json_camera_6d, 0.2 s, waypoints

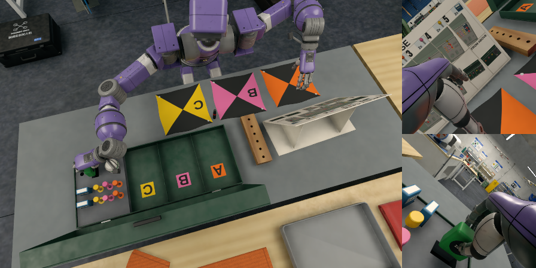R -485 144 938, -37 32 87, -89 13 -43, 26, tips 15 25 124, 23 66 125, 6 65 125, -10 43 56. L 453 -268 1039, 2 38 93, -6 -92 38, 96, tips 15 12 123, 21 -106 124, 4 -106 125, -13 -107 122. Base. Camera 1022, -2 -38 -93
{"right": {"position": [-0.485, 0.144, 0.938], "rotation": [0.254, 0.938, -0.236, -0.893, 0.134, -0.429], "gripper": 0.026, "thumb": [0.015, 0.025, 0.124], "index": [0.023, 0.066, 0.125], "middle": [0.006, 0.065, 0.125], "ring": [-0.010, 0.043, 0.056]}, "left": {"position": [0.453, -0.268, 1.039], "rotation": [-0.998, 0.060, -0.004, -0.057, -0.924, 0.379], "gripper": 0.096, "thumb": [0.015, 0.012, 0.123], "index": [0.021, -0.106, 0.124], "middle": [0.004, -0.106, 0.125], "ring": [-0.013, -0.107, 0.122]}, "base": [0.000, 0.000, 0.000]}

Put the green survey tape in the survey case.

{"right": {"position": [-0.486, 0.145, 0.939], "rotation": [0.260, 0.937, -0.232, -0.907, 0.156, -0.390], "gripper": 0.011, "thumb": [0.017, 0.046, 0.118], "index": [0.023, 0.057, 0.122], "middle": [0.006, 0.056, 0.121], "ring": [-0.010, 0.043, 0.056]}, "left": {"position": [0.453, -0.268, 1.039], "rotation": [-0.998, 0.060, -0.004, -0.057, -0.924, 0.379], "gripper": 0.096, "thumb": [0.015, 0.012, 0.123], "index": [0.021, -0.106, 0.124], "middle": [0.004, -0.106, 0.125], "ring": [-0.013, -0.107, 0.122]}, "base": [0.000, 0.000, 0.000]}
